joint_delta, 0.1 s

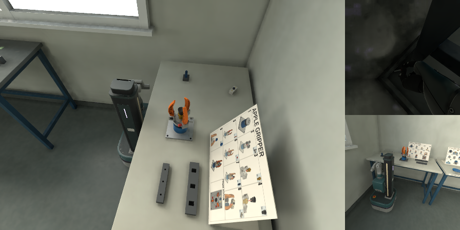R joints 8 54 7 62 29 -76 150, 421 -694 87, 59 -25 -76, -79 -35 -50, 0, tips 33 78 95, 29 110 121, 5 40 64, -10 38 59, -22 38 54. Torso joints 15. Base. Camera -793 -380 1653, 60 9 -79, 14 -99 -1

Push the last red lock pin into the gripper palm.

R525492492455493517498500t500500500i500500500m500500500r500500500l500500500
